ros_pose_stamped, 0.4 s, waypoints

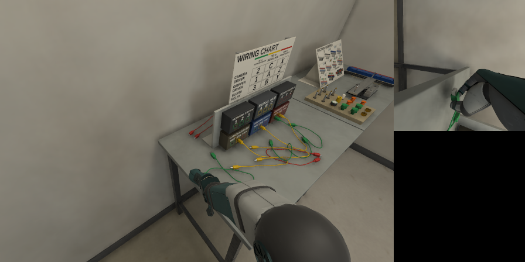R 246 640 30, 63 35 -69, -49 87 0, 2, tips 15 35 124, 16 60 125, 7 45 63. Base. Head 60 41. Camera -18 246 708, 37 65 -66, 87 -50 0
pose: {position: {x: 0.2456, y: 0.6404, z: 0.0305}, orientation: {x: -0.234, y: 0.890, z: 0.099, w: 0.379}}
gripper: {position: 0.0024}
thumb: {thumb_x: 0.0154, thumb_y: 0.0350, thumb_z: 0.1239}
index: {index_x: 0.0157, index_y: 0.0598, index_z: 0.1247}
middle: {middle_x: 0.0069, middle_y: 0.0450, middle_z: 0.0625}
base: {forward: 0.0000, left: 0.0000, turn_left: 0.000}
head: {pan: 1.050, tilt: 0.723}

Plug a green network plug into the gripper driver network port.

pose: {position: {x: 0.2529, y: 0.6488, z: 0.0263}, orientation: {x: -0.233, y: 0.890, z: 0.098, w: 0.380}}
gripper: {position: 0.0000}
thumb: {thumb_x: 0.0166, thumb_y: 0.0505, thumb_z: 0.1187}
index: {index_x: 0.0183, index_y: 0.0436, index_z: 0.1186}
middle: {middle_x: 0.0068, middle_y: 0.0451, middle_z: 0.0628}
base: {forward: -0.0001, left: 0.0000, turn_left: 0.000}
head: {pan: 1.049, tilt: 0.723}
